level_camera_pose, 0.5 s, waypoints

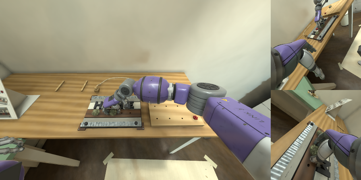R -137 491 279, 0 100 0, -100 0 -1, 49, tips 15 14 124, 24 78 125, 6 78 125, -10 40 63. L -458 392 28, 0 100 0, -50 0 -86, 93, tips 15 8 124, 21 -98 127, 4 -102 125, -12 -103 122. Base. Head 0 47. Camera 500, 0 73 69, 100 0 0
R466623320500600500400500499049t500500500i500500500m500500500r500500500 L386598257500600500450500414093t500500500i500500500m500500500r500500500 B500500500 E500500

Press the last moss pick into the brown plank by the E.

R473611322500600500400500499054t501498500i500503500m500503500r500500502 L386598257500600500450500414094i500496499
